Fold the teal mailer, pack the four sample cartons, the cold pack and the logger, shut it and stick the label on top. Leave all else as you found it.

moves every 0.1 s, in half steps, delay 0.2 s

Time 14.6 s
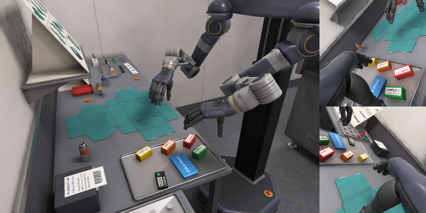C530 R496615468487595472460469414096t515488623i521606624m504606625r487607622l472604602e538615569 L529613409477597507593524472096t515512623i521394624m504394625r487393622l472396602e568601465

B503444482
B502448484
B502452485
B502457487
B502463488
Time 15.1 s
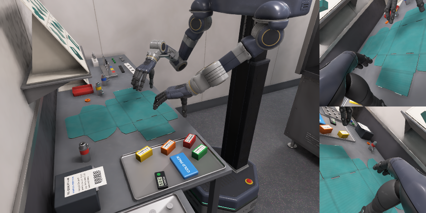C530 R475615503485595473454469417096t515488623i521606624m504606625r487607622l472604602e524615599 L504613441477597509591524466096t515512623i521394624m504394625r487393622l472396602e548601493

B502469490
B502475492
B501481495
B501488497
B500495498
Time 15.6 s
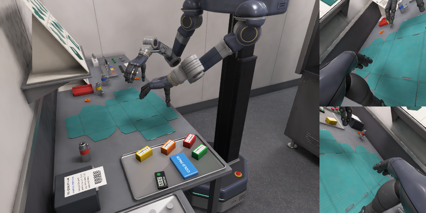C530 R465615523484595473451469419096t515488623i521606624m504606625r487607622l472604602e518615615 L491613460478597510589524462096t515512623i521394624m504394625r487393622l472396602e538601509

hold
hold
hold
hold
hold
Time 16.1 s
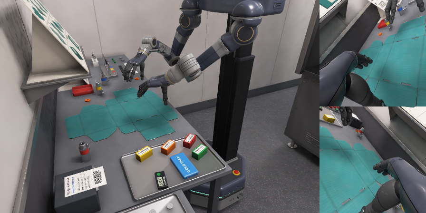C530 R464615525484595474450469419096t515488623i521606624m504606625r487607622l472604602e518615616 L490613462477597510589525462096t515512623i521394624m504394625r487393622l472396602e537601510

hold
hold
hold
E505501
E526506
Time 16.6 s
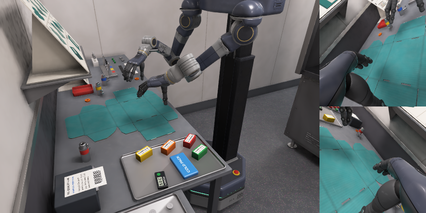C530 R464615525484595474450469419096t515488623i521606624m504606625r487607622l472604602e518615617 L490613462478597510589525462096t515512623i521394624m504394625r487393622l472396602e537601510

E558512
E590519
E611523
E615524
E600521
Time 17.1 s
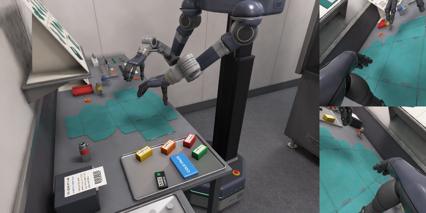C530 R464615525484595474450469419096t515488623i521606624m504606625r487607622l472604602e518615616 L490613462477597510589525462096t515512623i521394624m504394625r487393622l472396602e537601510

E569515
hold
hold
hold
hold
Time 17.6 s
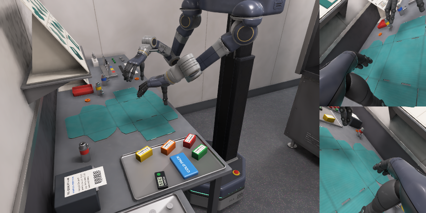C530 R464615525484595474450469419096t515488623i521606624m504606625r487607622l472604602e518615616 L490613462477597510589525462096t515512623i521394624m504394625r487393622l472396602e537601510

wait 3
Lm500502500
Li498500500m500519499r500511501l500502501
Li496500500m500544485r500542494l502524507
Li495500500m501556462r502564467l506554496
Lm502543456r503552448l507562468
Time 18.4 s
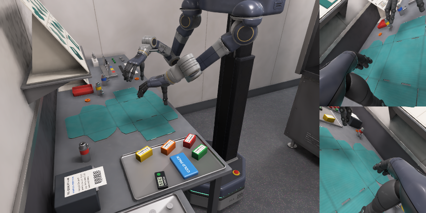C530 R464615525484595474450469419096t515488623i521606624m504606625r487607622l472604602e518615616 L490613462477597510589525462093t515512623i519394624m504415623r487408622l472401605e537601510

Li498500500m502519468r502525453l504539454
Lr501504475l501512464
Lm501501494l500500483
Lm500500495r500500498
Rm500498500 Lr500500498l501500497
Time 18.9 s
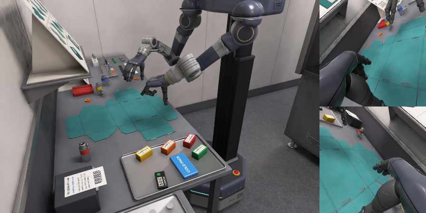C530 R464615525484595474450469419096t515488623i521606624m504606625r487607622l472604602e518615616 L490613462477597510589525462072t515512623i516395624m506456578r490460568l478461563e537601510

Ri498500500m500481499r500489501l500498501
Ri496500500m500456485r500458494l502476507
Ri495500500m502444462r502436467l506446496
Rm502457456r503448447l507438468
Ri498500500m502481468r502475453l504461454
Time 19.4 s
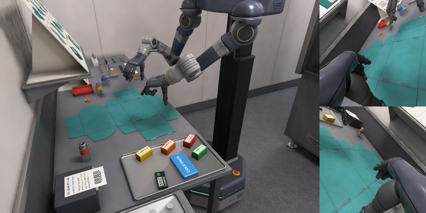C530 R464615525484595474450469419081t515488623i518606624m504563611r488565615l474579609e518615616 L490613462477597510589525462072t515512623i516395624m506456574r490460566l479461560e537601510

Rl501488464
Rm500499494r500500493l501500483
Rm500500495r500501497l501500495
Rr500500498l501499497 Le510514489
Rr500500499l500500498 Le528534476
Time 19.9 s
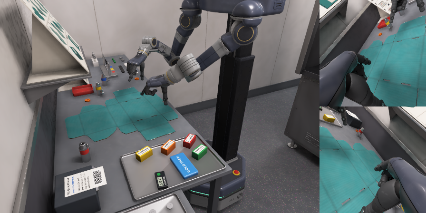C530 R464615525484595474450469419072t515488623i516605624m506543576r490540567l479539561e518615616 L490613462477597510589525462072t515512623i516395624m506456574r490460566l479461560e537601510

Le537544467
Le541542462
Le542538461
Le539534461
Le538530461
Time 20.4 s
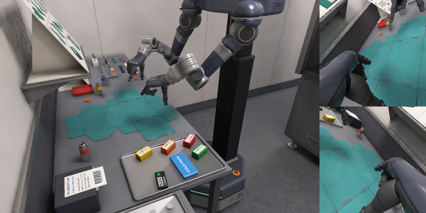C530 R464615525484595474450469419072t515488623i516605624m506544574r490540566l478539560e518615616 L490612462478597510589524462072t515512623i516394624m506456574r490460566l479461560e547611501

Le538524461
Le535520462
Le534518463
Le531514464
Le530512466
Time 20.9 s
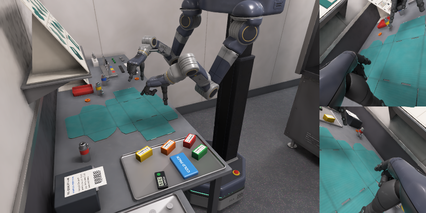C530 R464615525484595474450469419072t515488623i516605624m506544574r490540566l478539560e518615616 L490613462478597510589524462072t515512623i516394624m506456574r490460566l479461560e557618491

hold
Le507502490
hold
hold
hold
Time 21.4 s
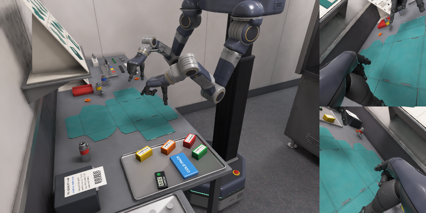C530 R464615525484595474450469419072t515488623i516605624m506544574r490540566l478539560e518615616 L490613462478597510589524462072t515512623i516394624m506456574r490460566l479461560e562620486

R539520493503500499500t500507501i500493501 L468522524496512494500t500493502i500507502
R575542484506500496500t500504501i500496501 L435544546491524487500t500496501i500504501
R585546482506502496500t500519504i500482504m500500498r500501498l501501498e585534469 L428550551489528486500t500485503i500514503m500500498r500499498l500500498
R580542482505502498500t500508500i500492500m501500500r500501500l501500500e566516493 L430548550489526486500t500496500i500507500m500501500r500499500l500500499
R577546480508500497500t500510498i499488495m500500501e530500515 L434554547489524486500t500491499i500512495m500500501
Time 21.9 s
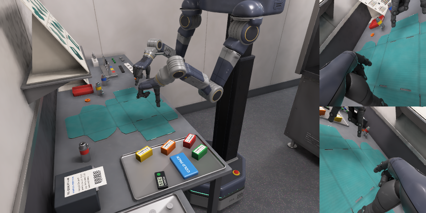C530 R477622522486596477449473418062t515495625i516599626m506544574r490540566l479539559e531621612 L479621470487599508584515448062t515506625i516401626m506456574r490460566l479461560e557617486

R574558477511500492500t500504495m500500501r500500501l500500501 L439562546490522488500t500494496i500507492m500500501r500500501l500500501
R567568473514500489500t500506492i500491485 L448576541491520491500t500491492i500511484
R559572471519498489500t500510485 L461586534493516492500t500488485i500506489
R540548478513498493500t500509486i500497493 L479568521496508496500t500490485
R516516490t500504491i501498494 L495536506t500495491i500502495
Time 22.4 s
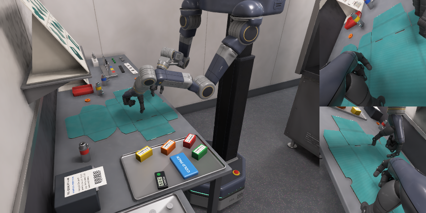C530 R495639516492599488447486416037t516510617i515580613m506544574r490540566l479539560e535621613 L464640481500600501573500431038t516491617i516420612m506456574r490460566l478461560e548612486

R504500500501500498500t499503499i500496499m500500499 L502520501t500496498i500504498m500500499l501500499
Rt500506500i501493497m500500497r500500497l500500497 L504520500t500494500i501508498m500500497r500500497l501500497
Rt500501499i500500499m500499500r500499500l500499500 L503524499t500499499i500500499m500500501r500501500l501500500
Rm500500501r500500501l500500501 L503532499m500500501r500500501l500500501
L502532501501502498500t501500500
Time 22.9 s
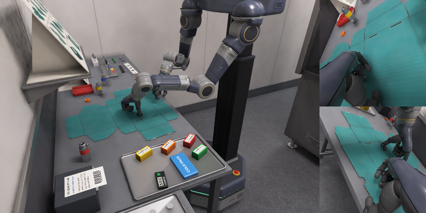C530 R497641515494599490447488416026t515519609i516575608m506544573r490540564l479539558e535622611 L463645482499600499572500431028t515484607i516425607m506456573r490460564l479461558e549612486

hold
Lt500502501i500498501
hold
hold
Li499498502
R496502498 Lt499502501
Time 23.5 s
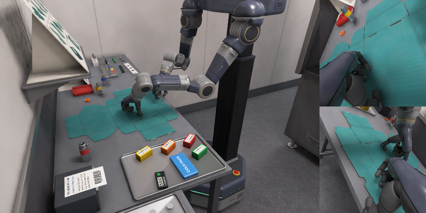C530 R498641515494599490447488416030t515516607i516578608m506544574r490540566l478539560e535622611 L463645481499600498572499431029t517484607i516422607m506456574r490460566l479461560e548612486

R494504499 Li499497502
R494502499
hold
Lt498502500
Li499496501
R496504498
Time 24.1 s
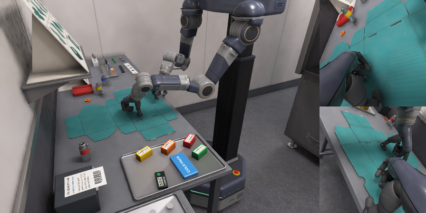C530 R497641515494599490447488416030t515516607i516578608m506544574r490540566l478539560e535622611 L463645482499600499572500431030t516484607i516423607m506456574r490460566l479461560e548612486

R496512498 Lt498502501
R498520499503500499500 Li499496502
R498520499504500497500
R494514495504500497500
R478508487e527514460
R464506482
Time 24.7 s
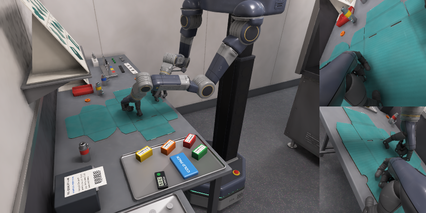C530 R497645515495600492447490416030t515516607i516578608m506544574r490540566l478539560e535622610 L463645482499600499572500431031t516485607i516422607m506456574r490460566l479461560e548612486

R470502488497500501500
R485500495493500505500 Lt499501500
R490496497489500508500t498502499
R492492498484500510500
R492488498480500513500t497503498 Li500498502
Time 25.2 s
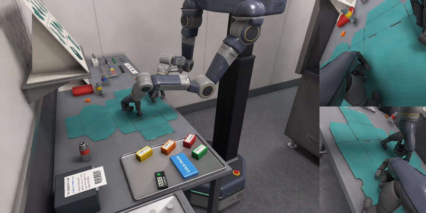C530 R493644512493599489448487416033t518513608i516578608m506544574r490540566l478539560e538623607 L463645482499600499572500431031t515485607i516421607m506456574r490460566l479461560e548612486

R494482499478500513500t496504498e472470564
R494474499474500516500t496505498e473466563 Lt500501501
R492468498471500517500e481470555
R491464496472500515500t497505497e498480539 Li500499502
R487460494475500514500e513488524 Lt501501501
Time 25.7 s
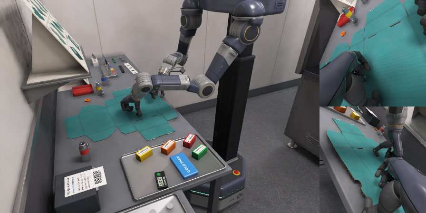C530 R492639512480594470450465421032t517514608i516578608m506544574r490540566l478539560e531616624 L462645482499600499572500431031t515484607i516420608m506456574r490460566l479461560e548612486

R483460489484498510500t497505497e505496507
R478466487e486500493 Li500500501
R472476484503486499500e445490495
R469486482509476496500e402468500
R458494481514474494500t498500499e375450496 Lt502501500
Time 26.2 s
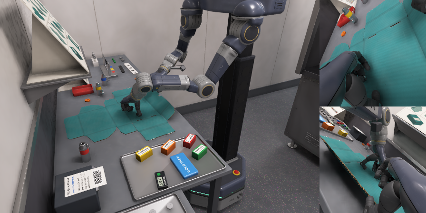C530 R488629510474587457455450426028t515518606i516578608m506544574r490540566l478539560e527613626 L462645482499600499572501431031t515484607i516420608m506456574r490460566l479461560e548612486

R446502478520476492500 Li500501501
R441506475520478492500t498499500
R439510479521478493500t499498500 Lt502502501i500502502
R438516480521480495500
R445520481517484497500t498498500
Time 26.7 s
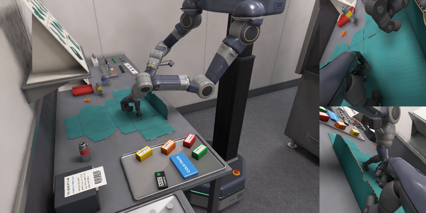C530 R478630506490594468471467410028t515518606i516578608m506544574r490540566l478539560e492593622 L462645482499600499572500431031t515484607i516420607m506456574r490460566l479461560e548612486

R463514488510490498500 Li500502501
hold
R494502499
Lt502501500
R497500505497502501500t498499500
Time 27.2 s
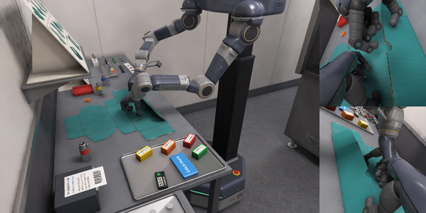C530 R469633503495597478480477405030t516516607i516578608m506544574r490540566l478539560e482583616 L462645482499600499572500431031t516485607i516421608m506456574r490460566l479461560e548612486

R508490533489508504500 Li500502501
R515480563484512505500
R513484578487502503500e547478586 Lt502501500
R505496580496490500500
R497504579501486498500t500500499e505402563
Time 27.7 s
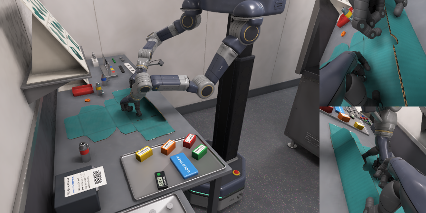C530 R471630512491595470475469408031t515515607i516578608m506544574r490540566l478539560e492584631 L462645482499600499572500431031t516485607i516421608m506456574r490460566l479461560e548612486

R492506574503486499500e523444552
R480504548503488499500t501500499
R466500514505492498500 Lt502500501
R456498485510494498500
R453500463513494497500
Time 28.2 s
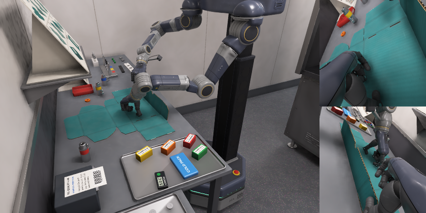C530 R468630530495595470485470406030t515516607i516578608m506544574r490540566l478539560e495573641 L462645482499600499572500431031t516485607i516421608m506456574r490460566l479461560e548612486

R466500452513488497500e444486438 Lt502500500
R484500447513478500500e448490434
R507498450513472502500e456492436
R526494453513470502500e462488441
R542492461509470500500e473490455
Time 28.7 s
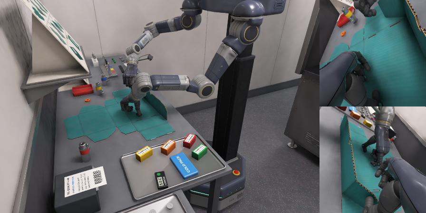C530 R460630520499598481498481402030t516516607i516578608m506544574r490540566l478539560e482570625 L462645482499600499572500431031t516485607i516421608m506456574r490460566l479461560e548612486

R553492470503474499500e487498473
R559496480500482500500e495498488 Li500502500
R562504488500490500500e497496496
R560514496t501499500e499496502
R557520502e502498505 Li500502501
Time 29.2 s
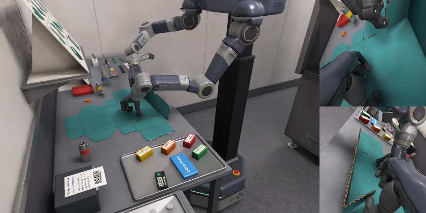C530 R474629512502599487521486403030t515516607i516578608m506544574r490540566l478539560e477568618 L462645481499600499572500431030t516484607i516422607m506456574r490460566l479461560e548612486

R540518504e504502506
R517510502e501500503
R478488500 Lt502501501i500501501
R437464500500502500500
R420458509498510499500
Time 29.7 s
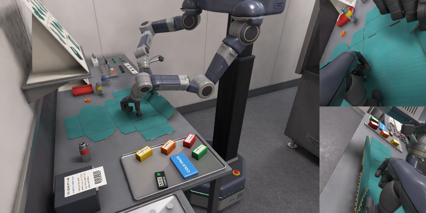C530 R484632512503599487522486403031t516515607i516578608m506544574r490540566l478539560e478568618 L462645481499600499572500431030t516484607i516422607m506456574r490460566l479461560e548612486

R421462519498518499500e505482521
R420474525498522499500t500501500e507486521 Lt501502501
R416486525497522501500e509498518
R411498522497518501500e504510504
R404504517498512499500e500518491 Li500500502
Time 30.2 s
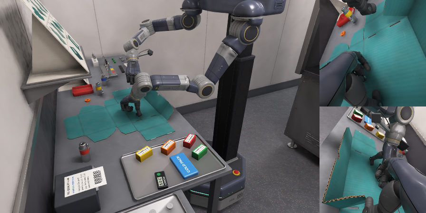C530 R462623516501599485508485402031t516515607i516578608m506544574r490540566l478539560e479566623 L462645481499600499572500431030t516484607i516422607m506456574r490460566l479461560e548612486

R403514510498508499500e493522474 Li500500501
R406522505499508502500e487522462 Li500499501
R410532497e485524450
R415542491502502501500e483524436
R437560491506500501500e485524432
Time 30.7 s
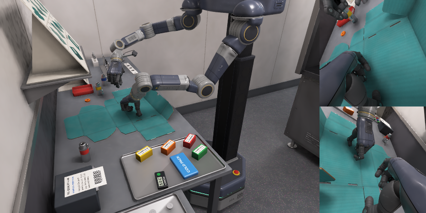C530 R436626520499599483498483401030t516516607i516578608m506544574r490540566l478539560e477571614 L462645481499600499572500431030t516484607i516423607m506456574r490460566l479461560e548612486

R462574495509500500500e493524443 Lt500502501
R481554497506500501500 Li500498502
R494522499504500502500
hold
Lt499502501
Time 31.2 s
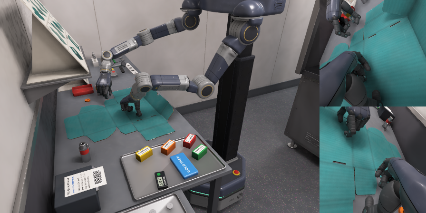C530 R423641519500599487498487401030t516516607i516578608m506544574r490540566l478539560e475576602 L462645481499600499572500431030t516484607i516423607m506456574r490460566l479461560e548612486

Li499497502
Li499497501
hold
R501500498 Li499496501
hold
Lt499502501
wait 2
R498514499503500499500
R498526499
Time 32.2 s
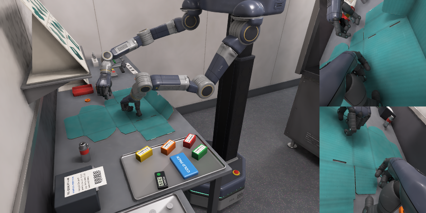C530 R424640519499599488498488401030t516516607i516578608m506544574r490540566l478539560e475576602 L462645482499600499572500431030t515484607i516422607m506456574r490460566l479461560e548612486

R499524497504500500500
R500516496
R507506481 Li499497502
R515502470
R512500477497500501500t500499500
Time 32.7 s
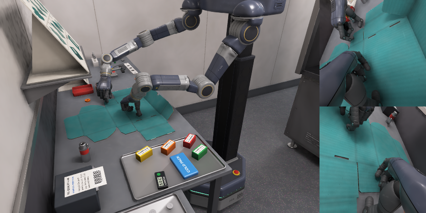C530 R423645518500600491498491400030t516516607i516578608m506544574r490540566l478539560e475578599 L462645482499600499572500431030t515484607i516422607m506456574r490460566l479461560e548612486

R507496486492500498500
R504494491487500498500t502502499
R505490494482500500500
R505484494478500500500
R506480492473500500500t503504498
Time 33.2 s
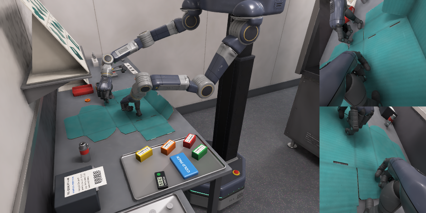C530 R425644516499599485498485401033t514513608i516578608m506544574r490540566l478539560e477581601 L462645482499600499572500431031t515485607i516422607m506456574r490460566l479461560e548612486

R506476492469500500500e519528521 Lt500501501
R508472488467500499500
R510466485469500500500t503504498
R511466483471500499500t503504498
R513468478480498499500
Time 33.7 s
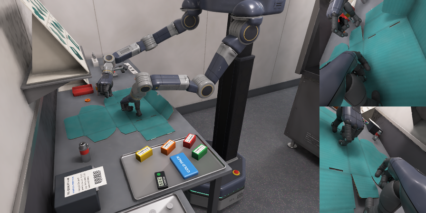C530 R425637515498591459498459409031t515515607i516578608m506544574r490540566l478539560e482588607 L462645482499600499572500431031t515485607i516422607m506456574r490460566l479461560e548612486

R515474470t503501499 Lt500501501i499496502
R522484451509500500500 Lt500501501
R530496435525500499500t502498500e470458480
R535516426534500499500t501497501e461444462
R534534428537500498500t500494502e465448445
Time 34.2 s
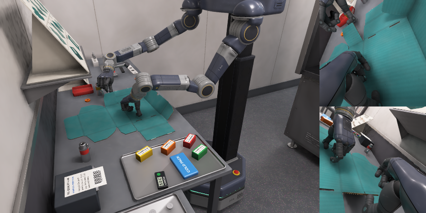C530 R429627508498589455498455411026t517520605i516578608m506544574r490540566l478539560e479584606 L462645482499600499572500431031t514484607i516421607m506456574r490460566l479461560e548612486

R529546436534500499500t499492502e471456432
R524536443531502500500t499496501
R521544453529502501500t499497500 Li499498502
R517550462524500501500t499498500
R509536478513500500500
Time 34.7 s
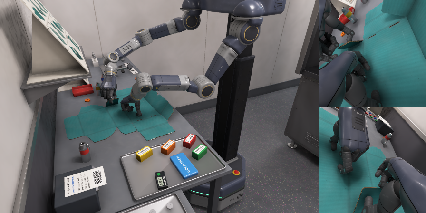C530 R437636492500599486498486401031t517515607i516578608m506544574r490540566l478539560e473572587 L462645482499600499572500431030t515484607i516421607m506456574r490460566l479461560e548612486

R501510494
R490466515495500502500t499500500
R482432531488500501500t499501499e491474554
R482424545487502500500e493472568 Li500499502
R488434556489502499500t500502500e500480576 Lt501502502
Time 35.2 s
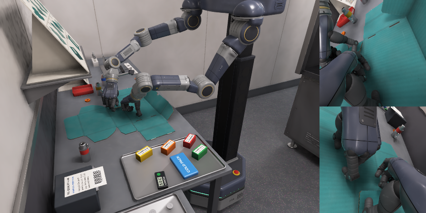C530 R437637490499600492497492400032t516514608i516578608m506544574r490540566l478539560e472570588 L462645482499600499572500431030t515484607i516421607m506456574r490460566l479461560e549612486

R494450571491502500500e507488584
R499466582494504499500e515490590
R502484590496506498500e522496587
R504500591498506499500e527504580
R504514591500506500500e533508577 Li499499502
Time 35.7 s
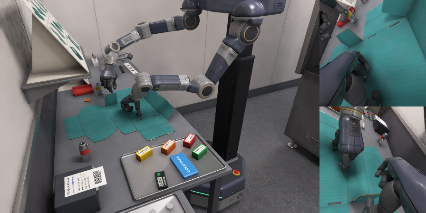C530 R436622509498599483494483402030t516516607i516578608m506544574r490540566l478539560e475566611 L462645482499600499572500431031t515484607i516421607m506456574r490460566l479461560e548612486

R504518591501506498500
R504520591501506498500 Lt500502502
R502522590501506498500
R502530581503504499500e540514549
R499542569504504500500e530512533
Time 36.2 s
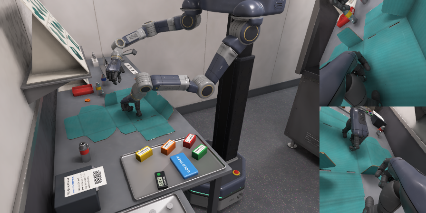C530 R437626535497598482488482402030t516516607i516578608m506544574r490540566l478539560e486570631 L462645482499600499572500431031t515484607i516422608m506456574r490460566l479461560e548612486

R493562550508502497500e517522511
R491574531510500498500e504524493
R494550513507500499500e500516491
R497516501
hold
